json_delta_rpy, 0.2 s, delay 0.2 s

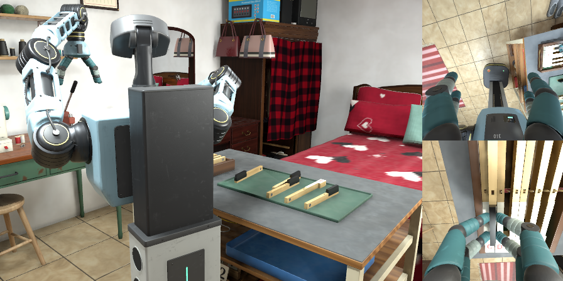R 531 -365 92, 0 -1 -100, -98 -20 0, 5, tips 19 -10 131, 19 11 130, -19 11 131, -19 -10 131. L 475 60 429, 0 0 -100, 0 -100 0, 112, tips 19 66 131, 19 -66 131, -19 -66 131, -19 66 131. Base. Camera -874 406 520, 81 -54 -23, -56 -83 0

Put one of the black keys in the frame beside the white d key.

{"right": {"position": {"x": 0.0, "y": 0.6, "z": -3.1}, "grip": 0.00}}
